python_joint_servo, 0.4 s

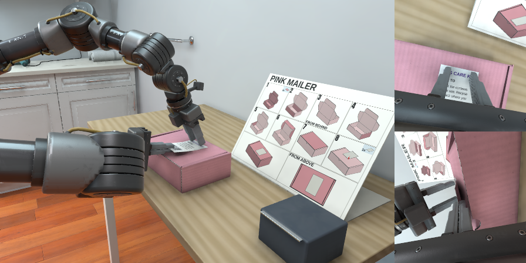R joints 80 2 -123 101 72 -81 -42, 615 63 87, 95 25 -17, -17 -4 -98, 0. L joints 112 -3 -126 64 -62 12 -6, 706 84 94, 40 10 -91, 25 -97 0, 36. Torso joints 601. Base. Camera 409 -725 425, 33 88 -34, 94 -35 0
right.servo_j([1.389, 0.028, -2.154, 1.755, 1.255, -1.410, -0.729])
right.gripper.move(0.000)
left.servo_j([1.954, -0.054, -2.202, 1.123, -1.078, 0.201, -0.103])
left.gripper.move(0.036)
torso.move(0.601)
base.move(0.000, 0.000, 0.000)

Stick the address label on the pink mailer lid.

right.servo_j([1.383, 0.033, -2.143, 1.754, 1.245, -1.404, -0.730])
left.servo_j([1.939, -0.059, -2.206, 1.112, -1.072, 0.196, -0.106])
